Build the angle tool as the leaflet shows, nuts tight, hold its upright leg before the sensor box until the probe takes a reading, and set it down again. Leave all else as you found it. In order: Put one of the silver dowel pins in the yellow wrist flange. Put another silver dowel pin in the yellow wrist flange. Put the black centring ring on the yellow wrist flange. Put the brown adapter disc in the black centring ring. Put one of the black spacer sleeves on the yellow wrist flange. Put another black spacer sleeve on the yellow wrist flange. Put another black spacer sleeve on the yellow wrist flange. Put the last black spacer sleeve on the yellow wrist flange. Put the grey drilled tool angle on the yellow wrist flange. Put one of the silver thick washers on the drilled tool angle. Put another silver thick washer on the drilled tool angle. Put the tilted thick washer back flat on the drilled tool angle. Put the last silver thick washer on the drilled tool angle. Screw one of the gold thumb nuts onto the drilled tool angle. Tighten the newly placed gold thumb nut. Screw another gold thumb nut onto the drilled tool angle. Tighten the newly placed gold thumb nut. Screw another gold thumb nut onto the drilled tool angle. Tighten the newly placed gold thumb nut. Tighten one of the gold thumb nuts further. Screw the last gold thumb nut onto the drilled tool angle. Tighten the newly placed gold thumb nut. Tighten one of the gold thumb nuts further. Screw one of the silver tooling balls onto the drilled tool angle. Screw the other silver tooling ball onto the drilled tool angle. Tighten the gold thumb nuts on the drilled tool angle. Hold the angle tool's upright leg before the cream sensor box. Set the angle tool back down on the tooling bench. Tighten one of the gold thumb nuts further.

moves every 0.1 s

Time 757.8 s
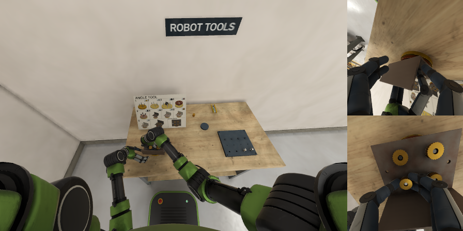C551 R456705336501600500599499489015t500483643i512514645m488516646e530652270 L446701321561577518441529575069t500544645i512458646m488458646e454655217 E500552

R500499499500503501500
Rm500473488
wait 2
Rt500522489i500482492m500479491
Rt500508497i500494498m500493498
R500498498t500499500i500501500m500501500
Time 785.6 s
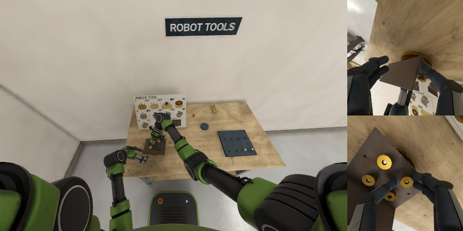C551 R470705348500600500565500576033t500474645i512524647m488524646e527643288 L446700321561577518441529575069t500544645i512458646m488458646e454655217 E500552

R501500500
hold
hold
R501500499
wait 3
Rt500504500i500496500m500496500
Ri500495500
Rt500505500i500495500m500496500
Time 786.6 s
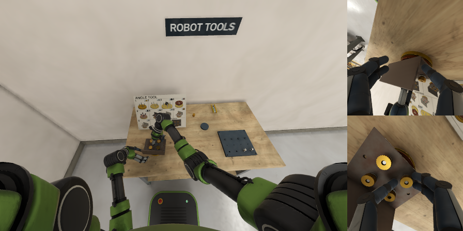C551 R470705348500600500565500576028t500477645i512522647m488522646e527643288 L446700321561577518441529575069t500544645i512458646m488458647e454655217 E500552

Rt500505500i500495500m500496500
Rt500504500i500499500m500496500
Rt500504500m500496500
Rt500505500m500496500
Rt500499500m500496500
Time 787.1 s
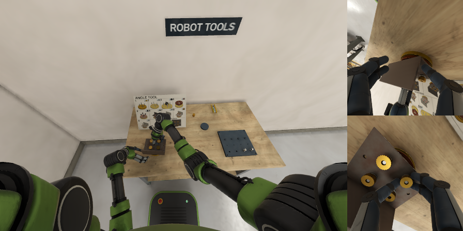C551 R470705348500600500565500576019t500482646i512520647m488517647e527643288 L446700321561577518441529575069t500544645i512458646m488458646e454655217 E500552

Rt500506498i500493498m500495499
Rt500519491i500482494m500486494
Rt500525488i500479492m500482492
Rt500523488
Rt500523489i500480492m500483493
R501498499500503500500
R501498499500507500500i500479492
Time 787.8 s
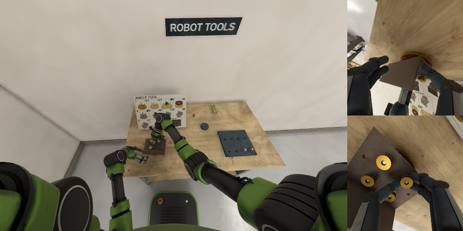C551 R470705348500600500566500575015t500485644i512518647m488515646e527643288 L446700321561577518441529575069t500544645i512458646m488458646e454655217 E500552

R501498499500510500500
R501498499500511500500
R501498499500512500500t500524488i500478491m500481492
R501499499500511500500t500527485i500476489m500479490
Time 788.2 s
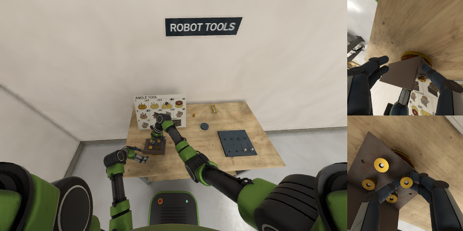C551 R470705348500600500574500567014t500485644i512518647m488515646e528644286 L446700321561577518441529575069t500544645i512458646m488458647e454655217 E500552

R501499499500508500500t500530483i500473488m500477489
Rt500531482i500472487m500476488
hold
hold
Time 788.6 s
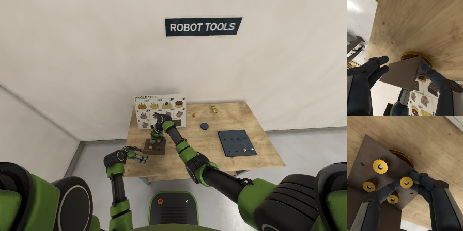C551 R470705348501600500577500564014t500485644i512518646m488514645e529645285 L446700321561577518441529575069t500544645i512458646m488458646e454655217 E500552

R500498500500505501500
R500498500500508501500
R500498500500511501500
R500498500500512500500
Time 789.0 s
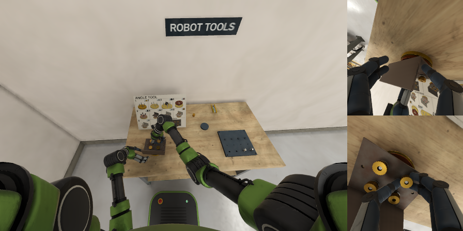C551 R470705348500600500581500559014t500485644i512518646m488514645e529645285 L446700321561577518441529575069t500544645i512458646m488458646e454655217 E500552

R500498500500512500500
R500499500500512500500
hold
hold
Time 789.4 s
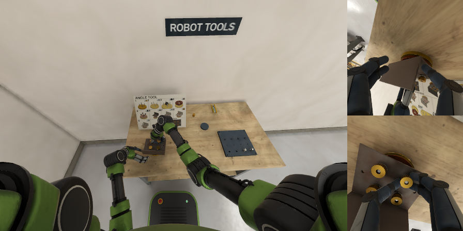C551 R470705348500600500588500548014t500485644i512518646m488514645e530646283 L446700321561577518441529575069t500544645i512458646m488458646e454655217 E500552

hold
hold
R500498500500505500500
R500498500500508500500
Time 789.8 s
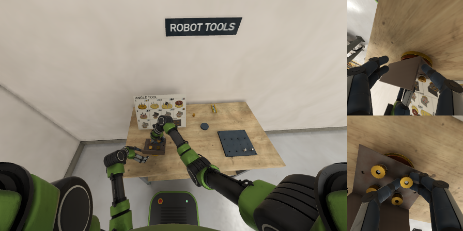C551 R470705348500600500589500546014t500485644i512518646m488514645e530647283 L446700321561577518441529575069t500544645i512458646m488458646e454655217 E500552

R501498500500511500500
R501498500500512501500
R501498500500513501500
R500498500500512501500
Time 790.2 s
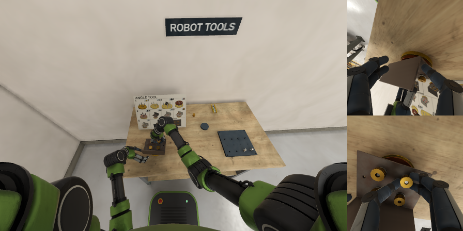C551 R470705348500600500594500535014t500485644i512518646m488514645e531648281 L446700321561577518441529575069t500544645i512458646m488458646e454655217 E500552

R500498500500509500500
hold
hold
hold
hold
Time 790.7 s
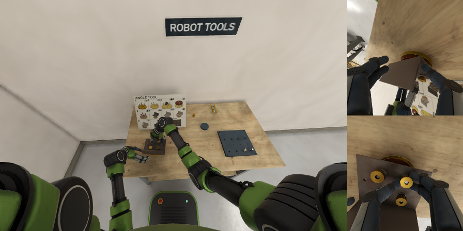C551 R470705348500600500596500530014t500485644i512518646m488514645e532648280 L446700321561577518441529575069t500544645i512458646m488458646e454655217 E500552

R501498500501504500500
R501498500501508500500
R501498500500511500500
R501498501500512501500
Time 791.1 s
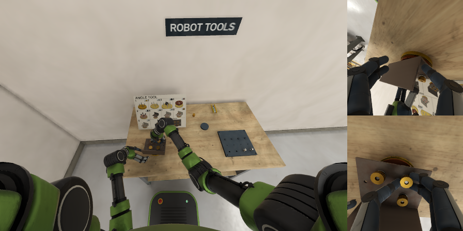C551 R470705348501600500597499523014t500485644i512518646m488514645e532649279 L446700321561577518441529575069t500544645i512458646m488458646e454655217 E500552

R501498501500512501500
R501498501500512501500
hold
hold
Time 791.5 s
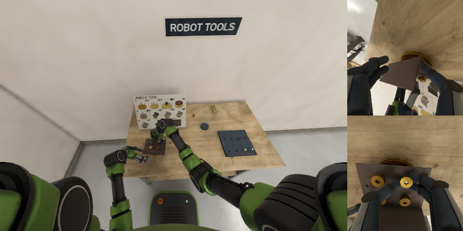C551 R470705349500600499599500512014t500485644i512517646m488514645e533650278 L446700321561577518441529575069t500544645i512458646m488458646e454655218 E500552

hold
hold
R501498500501505500500
R501499500501508500500
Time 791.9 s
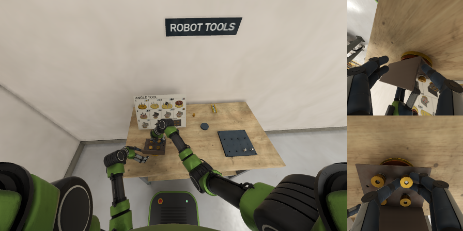C551 R470705348500600500600500510014t500485644i512517646m488514645e533650277 L446701321561577518441529575069t500544645i512458646m488458646e454655218 E500552

R501498501501511500500
R501498501500512500500
R502498501500513500500
R502498501500512500500
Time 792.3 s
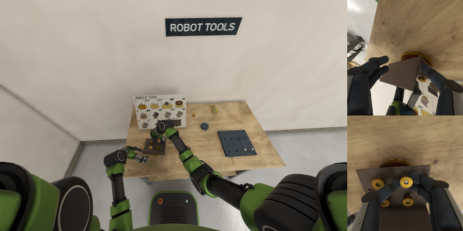C551 R470705349500600500600500497013t500485644i512518646m488513645e534651276 L446700321561577518441529575069t500544645i512458646m488458646e454655218 E500552

R502499501500509500500
hold
hold
hold
hold
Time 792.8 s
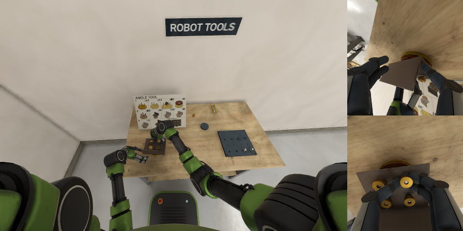C551 R470705349500600499600500492013t500485644i512518646m488513645e534651275 L446701321561577518441529575069t500544645i512458646m488458647e454655218 E500552

R502498501501504500500
R502498501501508500500t500530483i500472486m500478490
R502498501500511500500
R502498501500512500500
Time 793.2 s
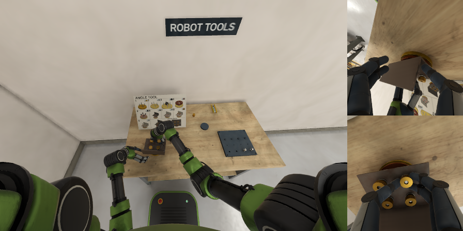C551 R470705349500600500599500485013t500485644i512517646m488513645e535651274 L446701321561577518441529575069t500544645i512458646m488458646e454655218 E500552

R502498501500513500500
R502499501501512500500
R502499501501509500500
hold
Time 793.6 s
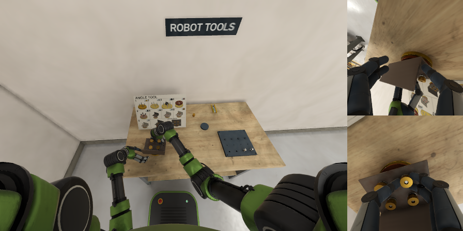C551 R470705349500600500597500474013t500485644i512517646m488513645e535652273 L446700321561577518441529575069t500544645i512458646m488458646e454655218 E500552

hold
hold
hold
R502498501500505500500
R501498501500508500500
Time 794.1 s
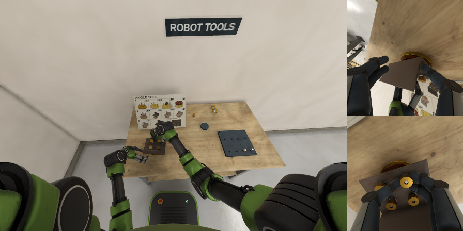C551 R470705349500600500596500473013t500485644i512517646m488513645e535652273 L446701321561577518441529575069t500544645i512458646m488458646e454655218 E500552

R501498501500511500500
R501498502500512500500
R502498502501513501500
R502498502501512501500
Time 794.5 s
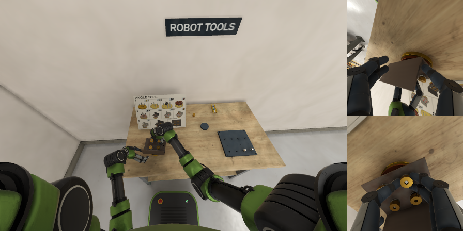C551 R470705349500600499592500461013t500485644i512517646m488513645e535652272 L446700321561577518441529575069t500544645i512458646m488458646e454655218 E500552

R502498502501509500500
R502498501500506500500
R501498501
hold
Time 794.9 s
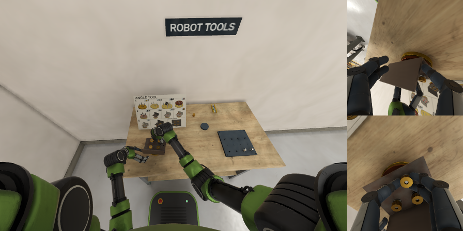C551 R470705349500600499589500455013t500485644i512518646m488513645e535653271 L446701321561577518441529575069t500544645i512458646m488458647e454655218 E500552

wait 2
Rt500516493i500485494m500488495
R502498501t500501500i500499500m500499500
Rt500499500i500501500m500501500
Rt500497500i500502500m500502500
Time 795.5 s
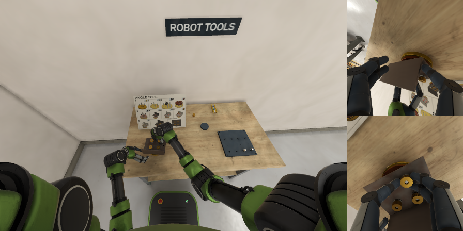C551 R470705349500600499589500455017t500483645i512519647m488515646e535653271 L446700321561577518441529575069t500544645i512458646m488458646e454655218 E500552

Rt500497499i500503499m500502499
Rt500494500i500505500m500507500
Rt500493501i500505500m500508500
Rt500495501i500502500m500508500
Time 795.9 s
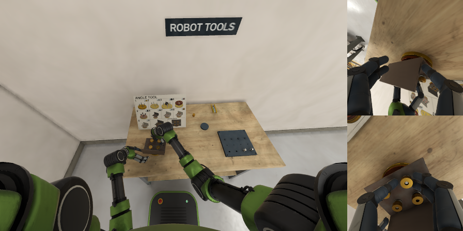C551 R470705350500600500589500454030t500476645i512524647m488523646e535653271 L446701321561578518441529575069t500544645i512458646m488458646e454655217 E500552

Rm500503500
hold
R500499498500494500500
R500499498500484500500
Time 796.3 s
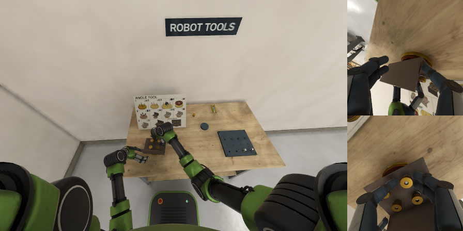C551 R470705349500600500590500457032t500475645i512524646m488525646e535653271 L446700321561577518441529575069t500544645i512458646m488458646e454655217 E500552

R501499498500469500500t500499500
R501499498500453500500
R500499497500441500500
R499500497500434501500
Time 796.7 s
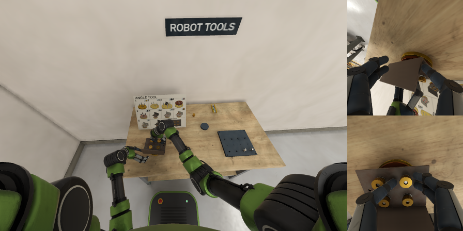C551 R470705349501600500600499505033t500474645i512524646m488525646e534651275 L446700321561578518441529575069t500544645i512458646m488458646e454655217 E500552

R499500498500431501500
R500499498500430501500
R501499498499436501500
R501499497499446501500
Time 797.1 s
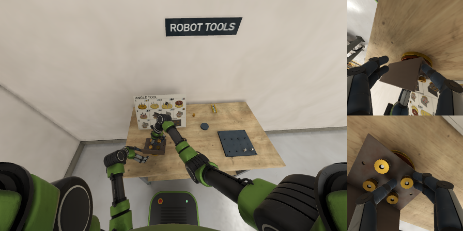C551 R470705348500600501571499570033t500474645i512524646m488525646e528645286 L446701321561578518441529575069t500544645i512458646m488458646e454655217 E500552

R501499498499462500500
R501499498499478500500
hold
hold
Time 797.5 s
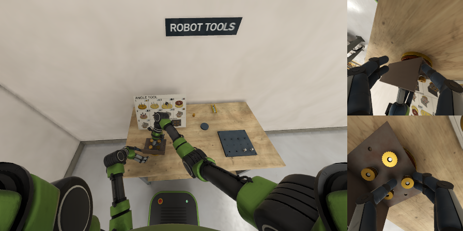C551 R470705348500600500550500586033t500474645i512524646m488525646e525641290 L446700321561577518441529575069t500544645i512458646m488458646e454655217 E500552

hold
hold
hold
R502499500
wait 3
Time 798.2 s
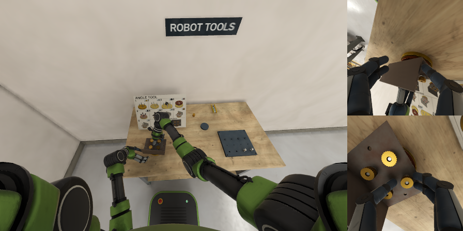C551 R470705348500600500550500586033t500474645i512524646m488525646e525640291 L446700321561577518441529575069t500544645i512458646m488458646e454655217 E500552

hold
Rt500504500i500495500m500496500
hold
Rt500504500m500496500
Rt500504500i500495500m500496500
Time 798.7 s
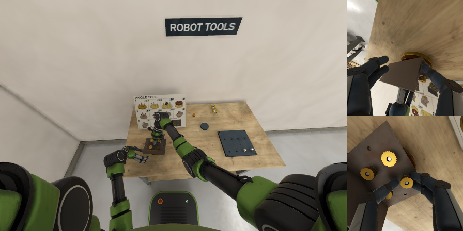C551 R470705348500600500550500586025t500478645i512520647m488521646e525640291 L446700321561577518441529575069t500544645i512458646m488458646e454655217 E500552

Rt500504500i500500501m500496500
Rt500504500i500501500m500496500
Rt500504500m500496500
Rt500504500m500496500
Rt500499500i500498500m500499500
Rt500510496i500490497m500492497
Rt500521490i500481493m500483493
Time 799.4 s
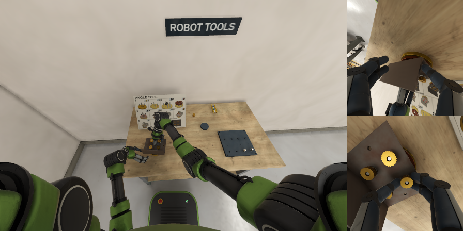C551 R470705348500600500550500586018t500483645i512519647m488517647e525640291 L446700321561577518441529575069t500544645i512458646m488458646e454655217 E500552

Rt500524488i500480492m500480492
Rt500522489i500482493m500483493
Ri500481493m500482493
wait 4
R501498499500503500500
R501498499500507500500
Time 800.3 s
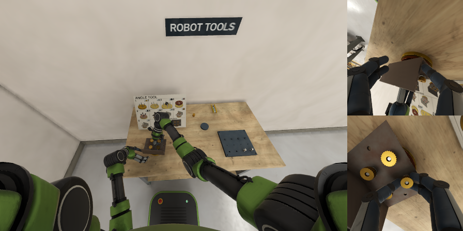C551 R470705348500600500551500586014t500485644i512518646m488515646e525641290 L446700321561577518441529575069t500544645i512458646m488458646e454655217 E500552

R501498499500511500500
R501498499500513500500
R501498499500513500500t500523488i500480492m500481491
R501498499500512501500t500526486i500478491m500478490
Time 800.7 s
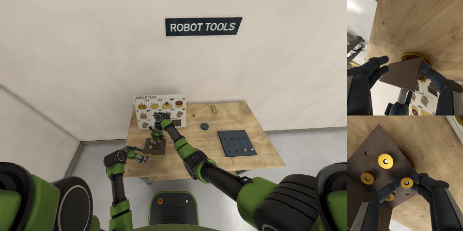C551 R470705348501600500562500578014t500485644i512517646m488515646e526642289 L446700321561577518441529575069t500544645i512458646m488458646e454655217 E500552

R501498499500509501500t500529483i500476489m500476488
Rt500530482i500475488m500475487
R501498499500503500500
hold
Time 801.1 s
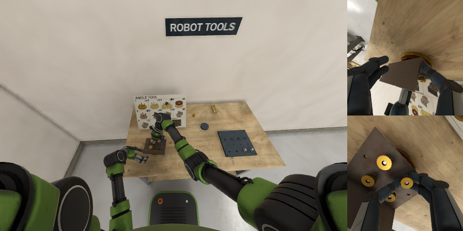C551 R470705348500600500566500575013t500486644i512517646m488515646e527643288 L446700321561577518441529575069t500544645i512458646m488458646e454655217 E500552

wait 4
R502497499
hold
hold
hold
R501497499500505500500
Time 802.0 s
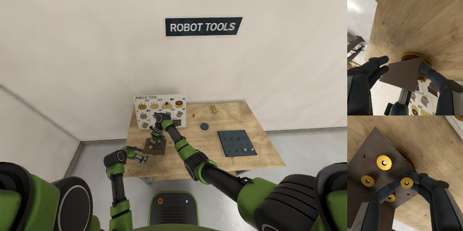C551 R471705348500600500566500575013t500486644i512517646m488515646e527643288 L446701321561577518441529575069t500544645i512458646m488458647e454655217 E500552

R501497500500508500500
R501497500500512500500
R501497499500513500500
R500497499501514501500
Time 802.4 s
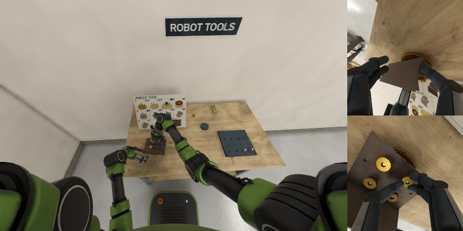C551 R470704348500600500574500567006t500490641i512515645m488511644e528644287 L446700321561577518441529575069t500544645i512458646m488458646e454655217 E500552

R501499500500513500500t500526485i500476489m500480491
R502500500500510500500t500524486
R503502501t500518490i500471487m500489494
Rt500509496i500476488m500495498
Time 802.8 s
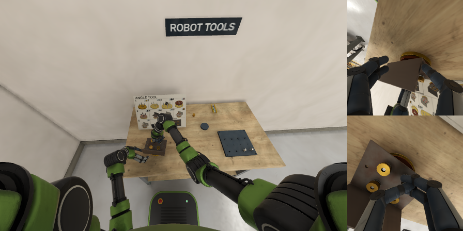C551 R470704349500600500581500559000t500510631i512498638m488493635e529645285 L446701321561577518441529575069t500544645i512458646m488458646e454655217 E500552

Rt500505500i500490496m500496500
Ri500493498
Rt500507498i500492498m500495501
Rt500507497i500492497m500494499
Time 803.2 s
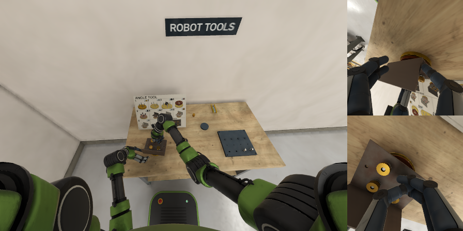C551 R470704349500600500581500558000t500514632i512491636m488490637e529645285 L446700321561577518441529575069t500544645i512458646m488458647e454655217 E500552

Rt500506497i500494498m500494498
R501501498t500505498i500494499m500494498
R501498498t500504499i500495499m500495498
R501493499t500498504i500501502m500502503
